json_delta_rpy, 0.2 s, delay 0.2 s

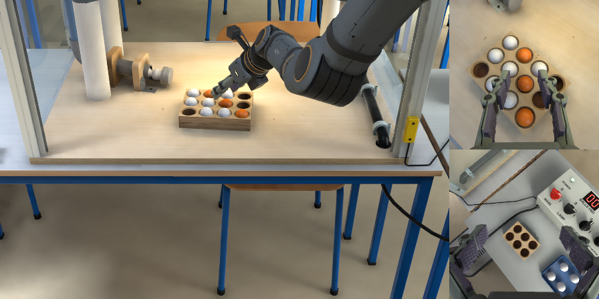R 520 -233 239, 32 46 -83, 75 -66 -7, 106. L 573 479 77, 51 43 -74, 65 -76 0, 44. Camera -640 479 769, 81 0 -58, 0 -100 0

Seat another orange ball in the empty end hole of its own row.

{"left": {"position": {"x": -0.2, "y": -0.4, "z": -5.7}}}
